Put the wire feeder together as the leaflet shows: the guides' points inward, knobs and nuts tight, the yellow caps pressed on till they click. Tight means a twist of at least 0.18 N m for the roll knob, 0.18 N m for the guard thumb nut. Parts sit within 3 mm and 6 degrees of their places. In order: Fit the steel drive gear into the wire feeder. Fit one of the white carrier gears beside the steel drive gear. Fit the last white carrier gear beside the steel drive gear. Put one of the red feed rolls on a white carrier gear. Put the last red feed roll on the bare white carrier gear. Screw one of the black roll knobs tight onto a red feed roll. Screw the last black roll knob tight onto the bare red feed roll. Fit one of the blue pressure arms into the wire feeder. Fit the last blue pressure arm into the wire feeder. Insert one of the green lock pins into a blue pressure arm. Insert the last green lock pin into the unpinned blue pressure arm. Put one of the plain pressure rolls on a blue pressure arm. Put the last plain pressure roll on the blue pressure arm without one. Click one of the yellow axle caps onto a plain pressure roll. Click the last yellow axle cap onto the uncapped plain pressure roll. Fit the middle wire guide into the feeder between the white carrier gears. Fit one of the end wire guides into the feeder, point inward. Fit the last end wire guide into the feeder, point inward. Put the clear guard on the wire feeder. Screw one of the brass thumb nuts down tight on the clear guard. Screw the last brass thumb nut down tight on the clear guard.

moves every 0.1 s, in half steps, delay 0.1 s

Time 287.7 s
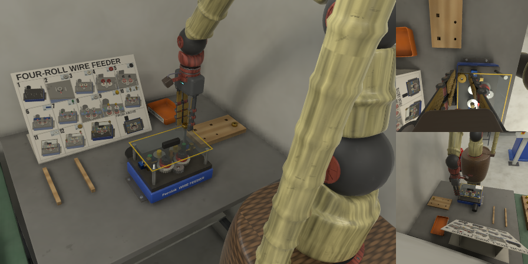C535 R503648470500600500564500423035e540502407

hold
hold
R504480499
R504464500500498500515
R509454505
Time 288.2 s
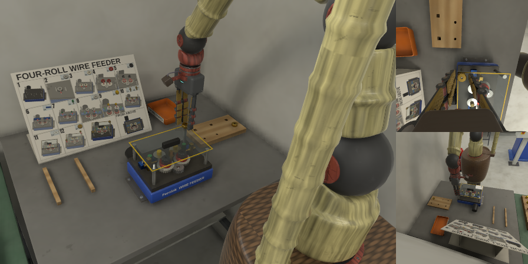C535 R503646470500600500564500423035e541501406

R520458513500494500500
R539474534500478500500
R555494551500460500500
R566512562500444500500
R568520568500432500500
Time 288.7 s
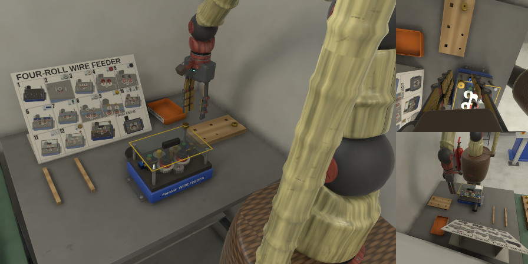C535 R512640478499600500579501439050e545499407

R569528565502426499500
R568534563502426499500
R568538561502426499500
R566538564502426499500
R566538564502426499500
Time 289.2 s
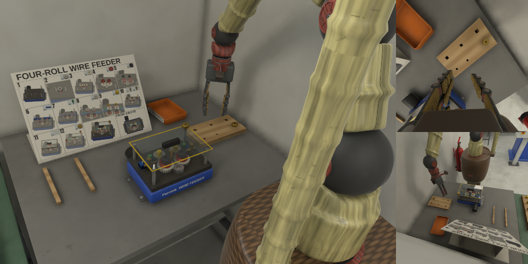C535 R530649496499600499600501503050e552507420

R566538562504426499500
R566538562504426499500
R565538560502428499500
R556538553502444499500
R545536542504464499500
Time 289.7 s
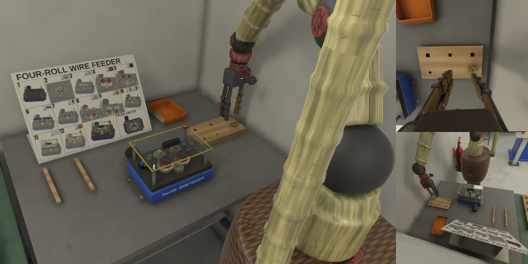C535 R547661514500600499576501565050e560520434

R527530526504480499500
R513522510
R503510501
hold
hold
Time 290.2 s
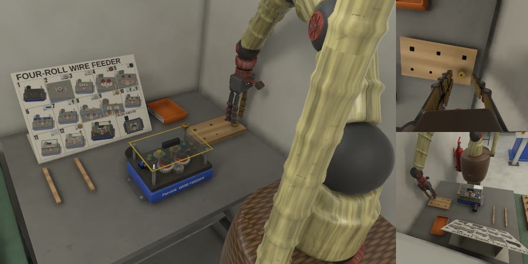C535 R553668519500600500568500574050e563527440

hold
hold
hold
R497496497
R496496495
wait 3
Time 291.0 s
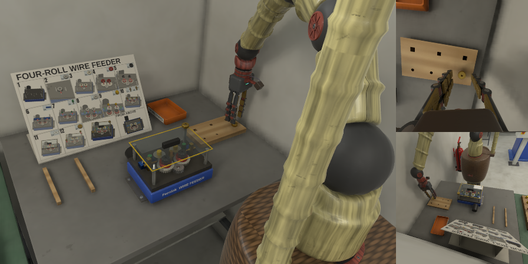C535 R552668519500600500568499574050e562527440

R500506496
R502516495
R502522495
R501520497500500500466
R499516496
R499512496
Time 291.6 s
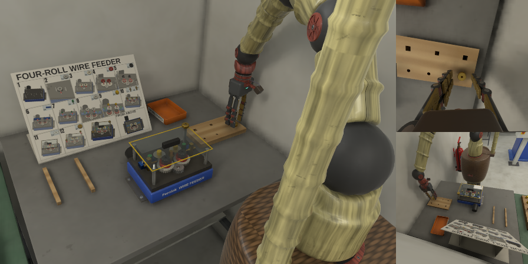C535 R553672518500600500568500574050e562530441

hold
hold
hold
hold
hold
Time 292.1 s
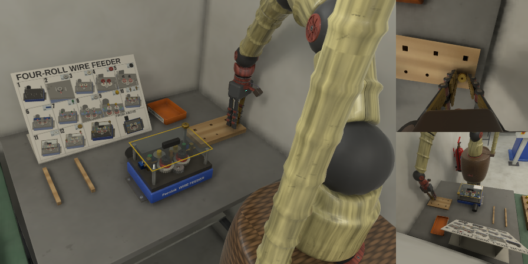C535 R552674518500600500568500574024e562531442

hold
R499480496
R496462491501498502490
R483446474501490502500
R471442454500480500500
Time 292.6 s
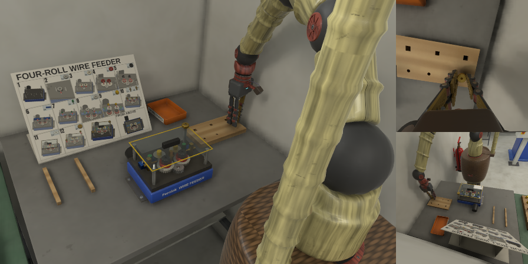C535 R552671518500600500567500574023e562529440

R457444435499460498500
R447448422499440498500
R445454421500430500500
R447456420498426501500
R447456422498424501500
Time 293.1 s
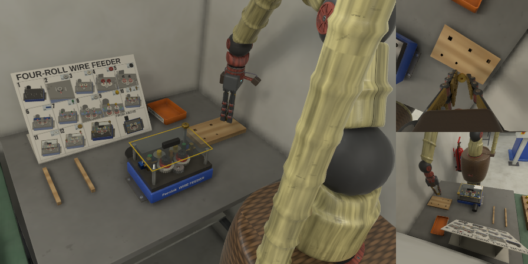C535 R541657501500600502531498595023e557513427

R448456424497424499500
R449456421497424499500
R447456422498424501500
R447456422498424501500
R447458422498424501500
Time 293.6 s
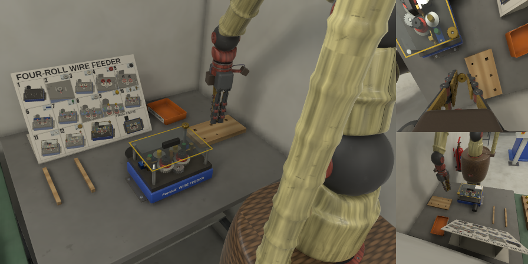C535 R527646480500600501462499593023e552500411

R447464422498424501500
R447472420498424501500
R445480416498424501500
R445486416498424501500
R445492416498424501500
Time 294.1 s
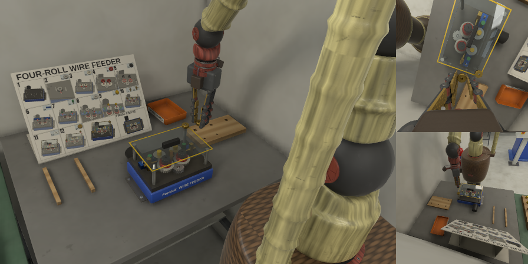C535 R512638459500600501411499546023e548492395

R445494416498424501500
R445496416498422501500
R443494417498424501500
R442496413498426501500
R442496413496432501500
